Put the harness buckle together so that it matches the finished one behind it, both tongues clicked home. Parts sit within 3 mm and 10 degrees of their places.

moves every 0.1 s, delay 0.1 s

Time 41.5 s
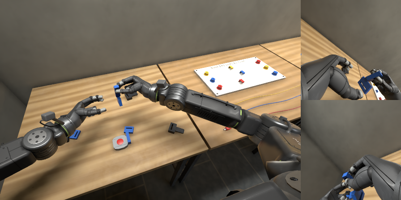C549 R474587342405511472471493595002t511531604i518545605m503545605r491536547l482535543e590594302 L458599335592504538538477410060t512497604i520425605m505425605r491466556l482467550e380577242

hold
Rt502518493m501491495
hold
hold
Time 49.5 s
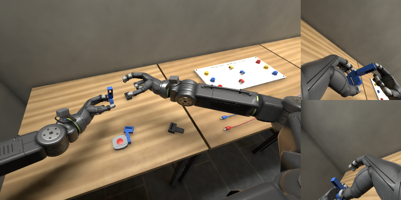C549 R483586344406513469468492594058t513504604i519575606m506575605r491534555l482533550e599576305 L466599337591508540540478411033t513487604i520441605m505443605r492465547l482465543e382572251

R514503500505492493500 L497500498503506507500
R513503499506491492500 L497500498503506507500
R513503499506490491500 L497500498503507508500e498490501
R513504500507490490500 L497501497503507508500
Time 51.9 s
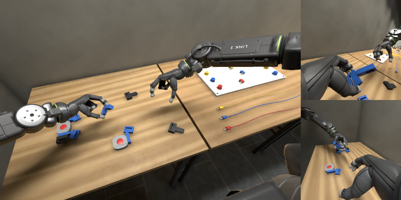C549 R513599343478582447407498537058t513504604i519575606m506575605r491534555l482533550e595538311 L460603332581559499489514402033t513487604i520441605m505443605r492465547l482465543e380561251

R507507493507479501500 L498502496505510512500
R506507492507479501500 L497502496505510512500
R506507492507479501500 L497502496505510512500
R506507492507479501500 L498502496505510511500
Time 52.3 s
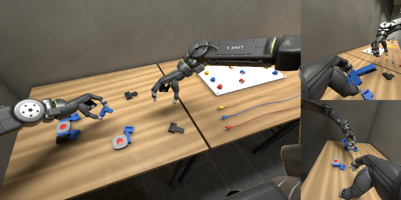C548 R513600343490586450401497514058t513504604i519575606m506575605r491534555l482533550e591539316 L457603332573568495477517404033t513487604i520441605m505443605r492465547l482465543e379557253

R506507493506479501500 L499503495505510511500
R507507493506480501500 L500505495504510511500
R507507493506480501500 L500507496504510511500
R507507492507480501500 L501509496504510511500
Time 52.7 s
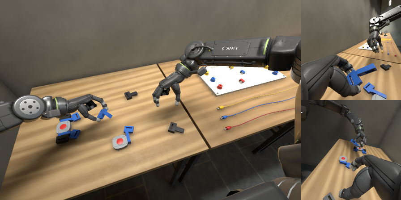C548 R516603342500589455400495491058t513504604i519575606m506575605r491534555l482533550e589541317 L456605331563577491465518408033t513487604i520441605m505442605r492465547l482465543e379556255

R506507492507480501500 L501510496505509511500
R506507492506480501500 L501510495505509511500
R506507492506481501500 L501510495505509511500
R506507492506481501500 L502510495504509510500
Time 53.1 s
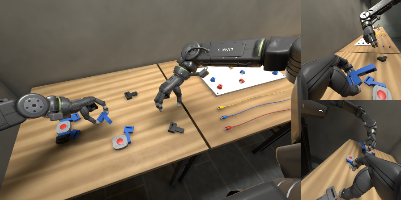C548 R518605340507592463405495470058t513504604i519575606m506575605r491534555l482533550e587541318 L456608330552585489454518413033t513487604i520442605m505442605r492465547l482465543e380555257

R506507492506481501500 L502510495504509510500
R506507493506481501500 L501510495504509510500
R506507493506482501500e492497504 L501511495504509510500
R506507493505483500500 L501510495504509510500
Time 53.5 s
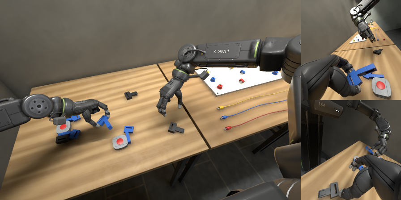C548 R520608338513595471413497450058t513504604i519575606m506575605r491534555l482533550e585542319 L456612329542590489443516419033t513487604i520442605m505442605r492465547l482465543e381554259

R505507493505483500500 L501509495504508509500
R504507494504483501500 L501509495504508509500
R503507495503483501500 L501509495504507509500
R502508495502484501500 L502509496504507509500
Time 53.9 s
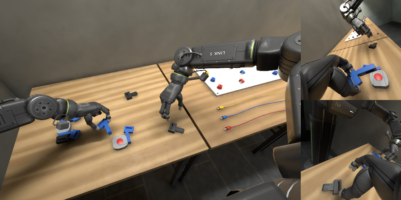C549 R524611334517596479424499435058t513504604i519575606m506575605r491534555l482533550e585542317 L458616326531594489434513426033t513487604i520442605m505442605r492465547l482465543e384554260

R501509496501485501500 L502509496503507508500
R501509496501486501500 L502509496503507508500
R501509497501486501500 L501508496503507507500
R501508496501486501500 L501507496503506507500
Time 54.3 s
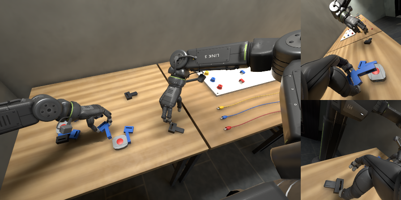C549 R525614333519597484436500423058t513504604i519575606m506575605r491534555l482533550e583543319 L458619325521597490427509432033t513487604i520442605m505442605r492465547l482465543e385553262

R500508496501487501500 L501507496503506506500
R500507496501488500500 L501506497503505506500
R501506497501489500500 L501506497503505506500
R501506497500490500500 L501505497502505506500
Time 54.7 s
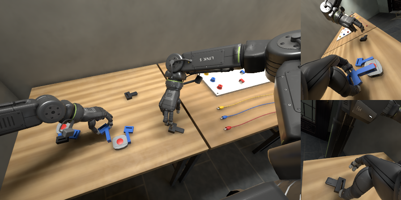C549 R525617332520597487447500415058t513504604i519575606m506575605r491534555l482533550e580544320 L458622324514599492422506437033t513487604i520442605m505442605r492465547l482465543e386552263

R501505497500490501500e490499504 L501505497502505505500
R501505497500491501500 L501505497502504504500
R501504497501492501500 L501504497502503504500
R501504497501494500500 L501504497502503504500
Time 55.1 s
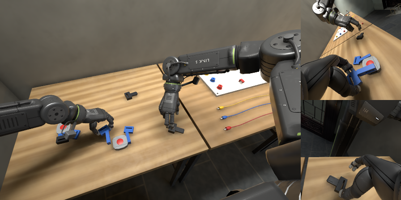C549 R525619332521597490457500410058t513504604i519575606m506575605r491534555l482533550e578545321 L458624324508600494419503441033t513487604i520442605m505442605r492465547l482465543e387552265

R500503497500495500500e493498502
R500501498500496500500 L501502498501502502500
L501501498
Lt501477495m500511496r500499500
